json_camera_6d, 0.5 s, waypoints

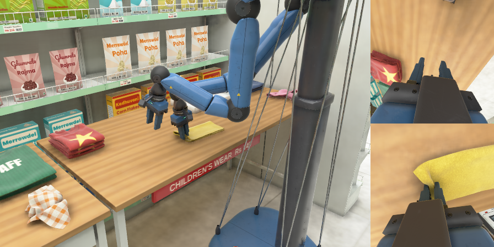R -4 58 1472, 13 87 48, 77 -39 50, 14. L -134 -1 1294, -17 81 55, 68 50 -53, 40. Base. Camera 1454, -1 -92 -40
{"right": {"position": [-0.004, 0.058, 1.472], "rotation": [-0.619, -0.306, 0.724, 0.774, -0.392, 0.496], "gripper": 0.014}, "left": {"position": [-0.134, -0.001, 1.294], "rotation": [0.712, -0.287, 0.640, 0.681, 0.505, -0.531], "gripper": 0.040}, "base": [0.000, 0.000, 0.000]}

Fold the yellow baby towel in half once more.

{"right": {"position": [0.002, 0.058, 1.476], "rotation": [-0.620, -0.299, 0.725, 0.767, -0.425, 0.481], "gripper": 0.006}, "left": {"position": [-0.134, 0.000, 1.296], "rotation": [0.713, -0.287, 0.640, 0.680, 0.506, -0.530], "gripper": 0.040}, "base": [0.000, -0.001, 0.000]}
